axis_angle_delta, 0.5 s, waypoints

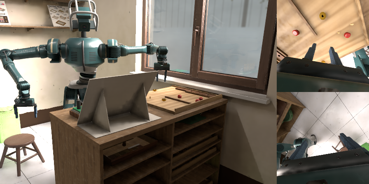R 281 -380 684, 0 0 -100, 0 -100 0, 110. L 257 551 919, 0 0 -100, -22 -97 0, 45. Base. Camera 1866 144 1244, -96 14 -25, 15 99 2

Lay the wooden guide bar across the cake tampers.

right position: 0.0 0.0 0.0
left position: -5.6 10.0 -1.9; rotation: 0.00 0.00 1.00 16.9; gripper: 4.9
